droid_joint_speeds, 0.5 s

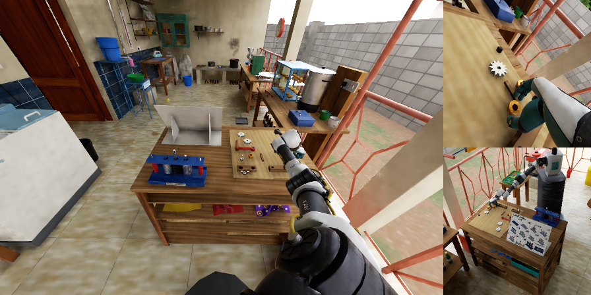R joints 27 57 41 16 -67 70, 311 -819 841, 1 0 -100, -17 -98 0, 44, tips 15 17 124, 24 76 125, 6 76 125, -10 40 66, -21 39 60. Torso joints 319. Base. Head -40 36. Camera 85 -64 1432, 59 -52 -62, -64 -76 3

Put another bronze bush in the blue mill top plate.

[0.00, 0.00, 0.00, 0.00, 0.00, 0.00, 0.65, 0.000, 0.011, 0.000, -0.001, -0.008, -0.001, 0.000, -0.008, 0.000, 0.000, 0.000, 0.000, 0.000, 0.000, 0.000, 0.000, 0.000, 0.000, 0.000, 0.00, 0.00]
